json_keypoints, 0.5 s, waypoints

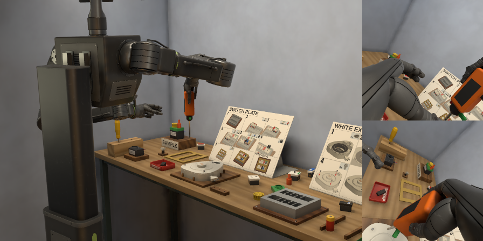R 570 22 352, -2 -1 -100, 65 76 -2, 37, tips 13 18 104, 17 70 108, 3 67 106, -10 67 103, -23 69 92. L 482 116 312, 69 -68 -25, -72 -70 -7, 74, tips 12 4 104, 20 -82 106, 5 -82 105, -8 -34 55, -18 -33 50. Base. Camera -1007 -1252 669, 75 63 -20, 64 -77 -3
{"right": {"points": [572.7, 23.2, 472.2, 551.1, 0.6, 352.9, 588.6, 43.9, 351.6], "thumb": [12.8, 18.5, 104.3], "index": [17.1, 70.2, 107.7], "middle": [3.2, 66.6, 106.1], "ring": [-10.0, 67.1, 102.5], "little": [-23.2, 69.1, 91.9]}, "left": {"points": [399.1, 197.5, 342.0, 448.0, 83.1, 308.5, 515.1, 148.3, 315.0], "thumb": [12.3, 4.0, 104.4], "index": [19.6, -82.3, 105.7], "middle": [5.2, -82.3, 105.2], "ring": [-8.3, -33.8, 55.4], "little": [-17.6, -33.3, 49.7]}, "base": [0.0, 0.0, 0.000]}

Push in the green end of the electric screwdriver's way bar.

{"right": {"points": [571.1, 27.1, 471.7, 554.5, 9.8, 352.2, 582.4, 42.2, 351.3], "thumb": [13.1, 46.5, 94.2], "index": [17.0, 69.0, 107.7], "middle": [3.4, 46.5, 100.1], "ring": [-9.7, 64.9, 102.4], "little": [-23.2, 69.9, 91.9]}, "left": {"points": [437.3, 141.8, 330.5, 492.8, 33.6, 287.7, 556.8, 95.6, 316.9], "middle": [5.2, -82.5, 105.2], "ring": [-8.3, -33.9, 54.6], "little": [-17.4, -33.3, 49.8]}, "base": [0.2, 0.1, 0.000]}
